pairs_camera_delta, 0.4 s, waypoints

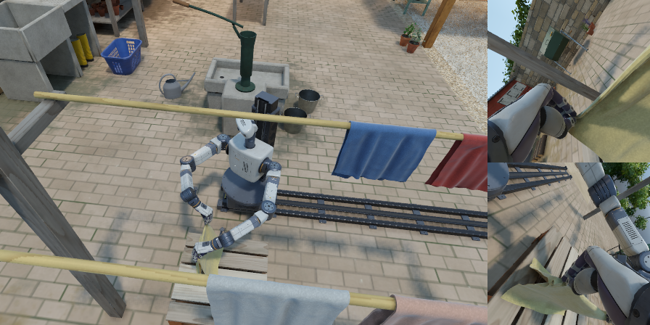R -229 359 1820, -4 87 50, 99 9 -7, 0, tips 9 45 122, 19 43 123, 2 53 129, -12 45 120, -28 49 109. L -266 532 1652, -40 82 40, 92 34 20, 0, tips 15 -36 122, 21 -46 124, 4 -44 124, -12 -47 121, -28 -49 109. Base. Camera 2065, 4 -69 -72

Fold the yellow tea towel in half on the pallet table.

R: position x=-27 y=-41 z=-37 rotation rx=+0.0 ry=-1.3 rz=+1.5 thumb thumb_x=+8 thumb_y=+15 thumb_z=-6 index index_x=+1 index_y=-7 index_z=-3 middle middle_x=+3 middle_y=-12 middle_z=-7 ring ring_x=+0 ring_y=+1 ring_z=+0 little little_x=+0 little_y=+0 little_z=+0 | L: position x=-27 y=-40 z=-37 rotation rx=-0.8 ry=-4.1 rz=+2.9 thumb thumb_x=+5 thumb_y=-33 thumb_z=-17 index index_x=-3 index_y=+21 index_z=-12 middle middle_x=+1 middle_y=+9 middle_z=-5 ring ring_x=+0 ring_y=+0 ring_z=+0 little little_x=+0 little_y=+0 little_z=+0 | base forward=+0 left=+0 turn_left=+0.0
